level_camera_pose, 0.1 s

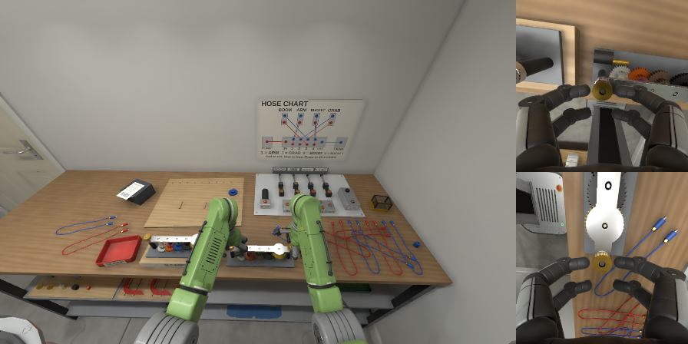R 147 691 365, 0 100 0, -8 0 100, 30, tips 19 -23 131, 18 23 131, -18 23 130, -18 -22 130. L -106 691 351, 0 100 0, 100 0 8, 31, tips 19 24 130, 18 -23 130, -18 -23 130, -18 22 130. Base. Camera 778, 0 63 77, 100 0 0
R537673341500600500492500600030t500500500i500500500m500500500r500500500 L473673338500600500600500508031t500500500i500500500m500500500r500500500 B500500500

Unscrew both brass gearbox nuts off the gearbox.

R536673339500600500539500592030t500499500 L471673338500600500592500460031r500500499
